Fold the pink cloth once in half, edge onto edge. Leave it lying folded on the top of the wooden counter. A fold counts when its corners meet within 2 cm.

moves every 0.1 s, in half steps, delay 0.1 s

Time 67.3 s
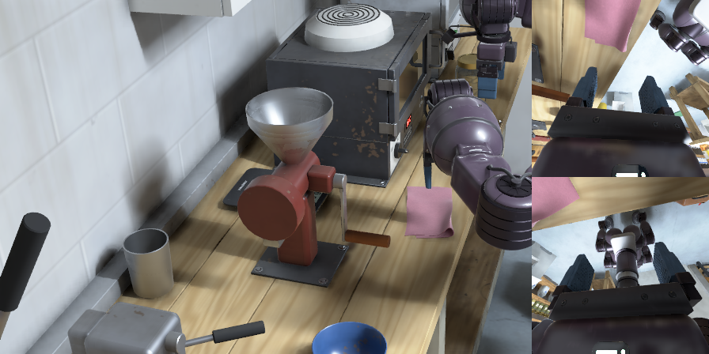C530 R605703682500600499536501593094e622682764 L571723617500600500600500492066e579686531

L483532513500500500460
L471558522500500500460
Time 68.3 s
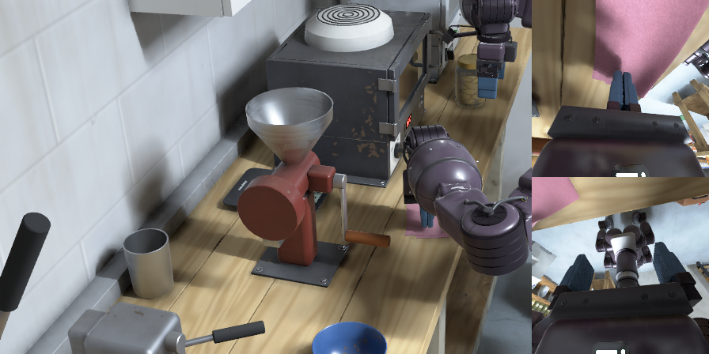C530 R605703682500600499536501593094e622682764 L562750624500600500600500492000e575703539

L534510495
L534504493
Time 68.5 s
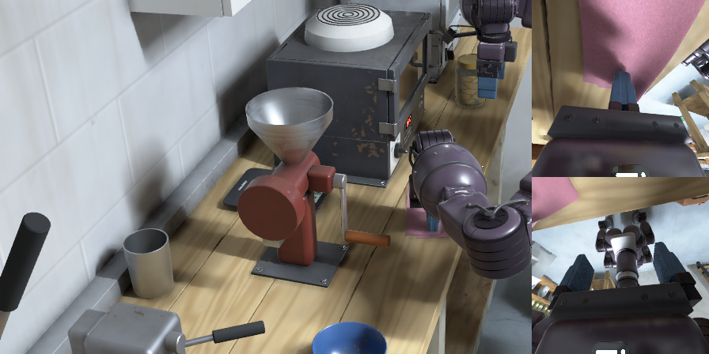C530 R605703682500600499536501593094e622682764 L565752624500600500600500492000e576705538

L536502493
L536498493
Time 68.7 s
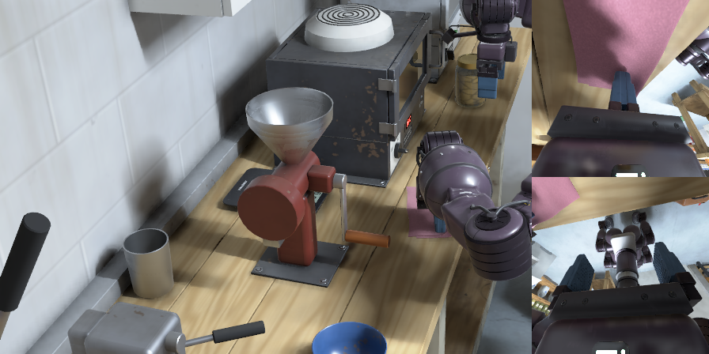C530 R605703682500600499536501593094e622682764 L569753623500600500600500492000e577705537

L531488496
L520470496501500498540
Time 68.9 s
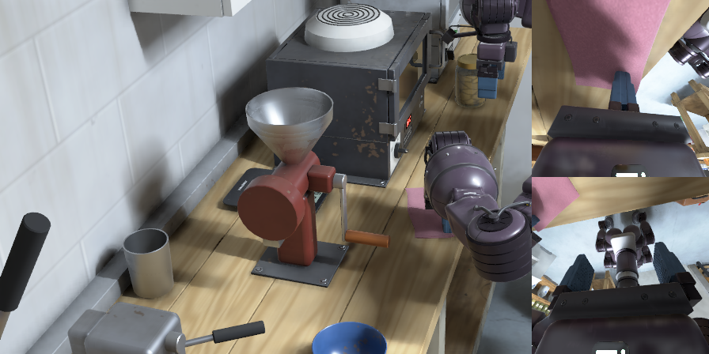C530 R605703682500600499536501593094e622682764 L573752623500600500600500492000e577705536

L508442496501500498540
L496416492500500500540
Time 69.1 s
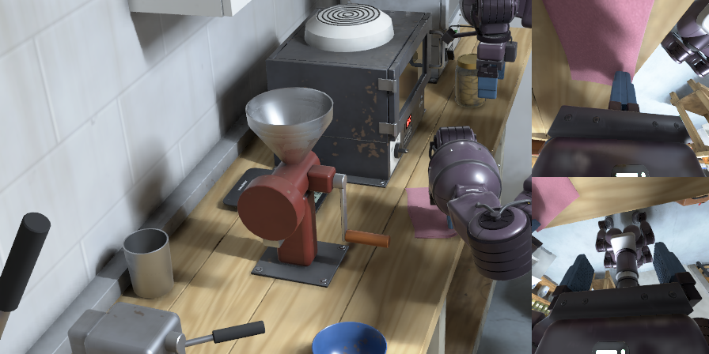C530 R605703682500600499536501593094e622682764 L575750622500600500600500492000e577704536

L488402485500500500540
L482402479500500500540
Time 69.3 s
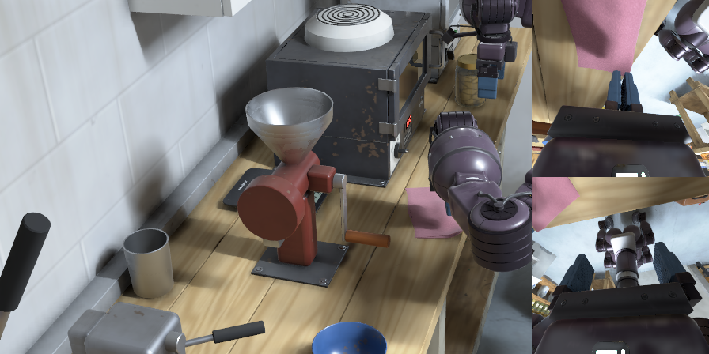C530 R605703682500600499536501593094e622682764 L574739621500600500600500492012e577699535

L482414479500500500538
L484436484
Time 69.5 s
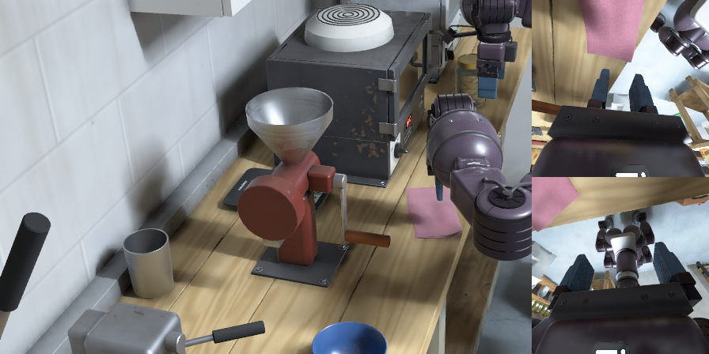C530 R605703682500600499536501593094e622682764 L572729619500600500600500492040e578692533

L493468491
L497490497
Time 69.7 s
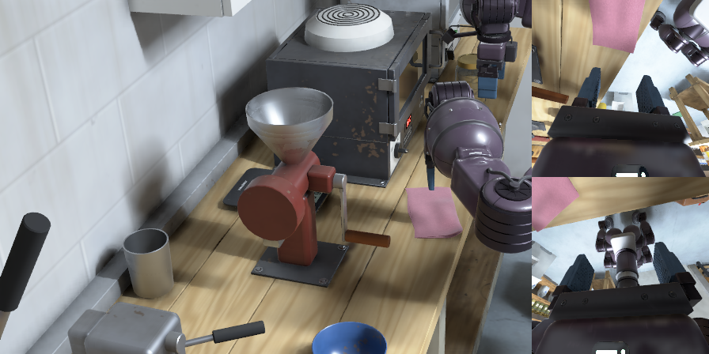C530 R605703682500600499536501593094e622682764 L571723617500600500600500492057e579687532

hold
hold
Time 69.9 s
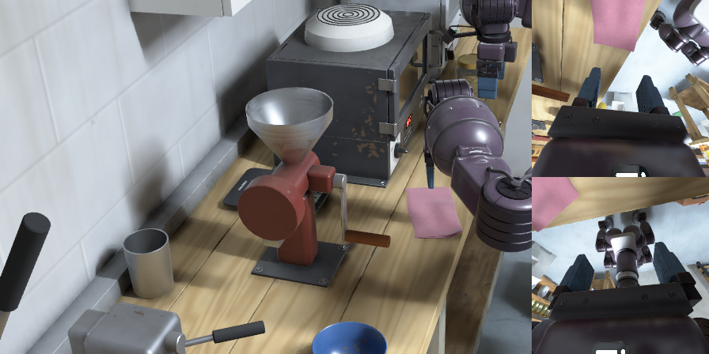C530 R605703682500600499536501593094e622682764 L571723617500600500600500492057e579687531

hold
hold
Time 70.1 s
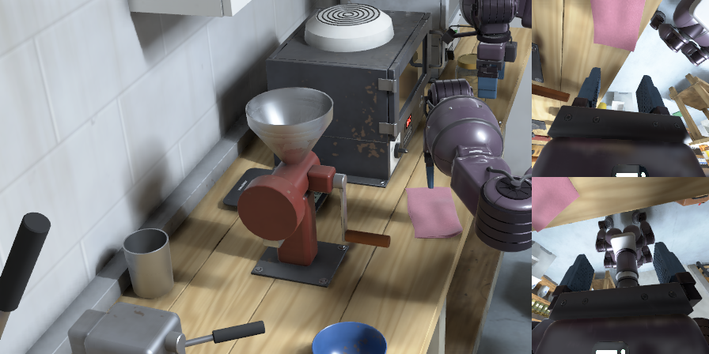C530 R605703682500600499536501593094e622682764 L571723617500600500600500492057e579687532

hold
hold
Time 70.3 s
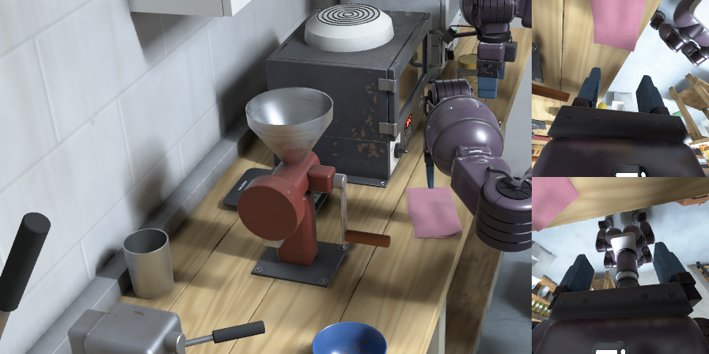C530 R605703682500600499536501593094e622682764 L571723617500600500600500492057e579687532

hold
hold
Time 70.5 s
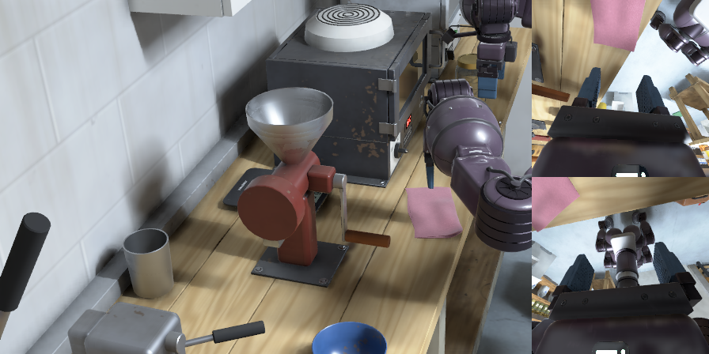C530 R605703682500600499536501593094e622682764 L571723617500600500600500492057e579687532

done
